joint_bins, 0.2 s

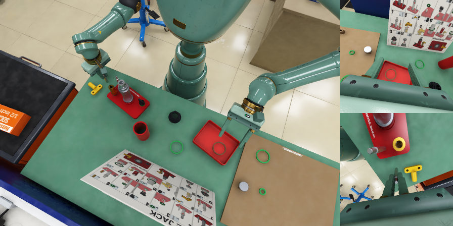R joints 19 2 -8 84 139 128 -125, 437 -214 86, 0 0 -100, 100 -5 0, 11. L joints 33 83 -79 121 6 -49 -70, 391 407 179, 74 7 -67, 9 -100 0, 67. Torso joints 548. Base. Camera 660 321 853, -30 -21 -93, -58 81 1

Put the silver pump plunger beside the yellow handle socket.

127 125 132 122 130 117 131 14 128 128 128 128 128 128 128 155 128 128 128 128
